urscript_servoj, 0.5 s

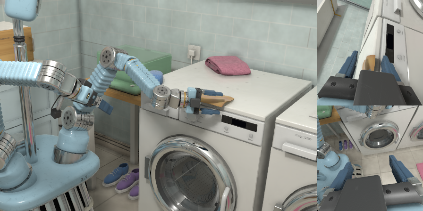R joints -26 12 -14 75 33 86 -78, 470 -61 77, 0 77 -64, 100 0 0, 94. L joints -7 20 -1 95 -119 55 30, 683 373 14, 75 65 -10, 1 -16 -99, 62. Torso joints 238. Camera 1328 -876 545, -56 75 -37, 80 61 3
servoj([-0.4526, 0.2151, -0.2488, 1.3109, 0.5684, 1.5082, -1.3672]) # right
rq_move(0) # right
servoj([-0.1253, 0.3539, -0.0251, 1.6578, -2.0846, 0.9671, 0.5205]) # left
rq_move(87) # left
set_torso([0.238])

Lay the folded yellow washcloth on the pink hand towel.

servoj([-0.1260, 0.3554, -0.0263, 1.6598, -2.0914, 0.9719, 0.5248]) # left
rq_move(78) # left
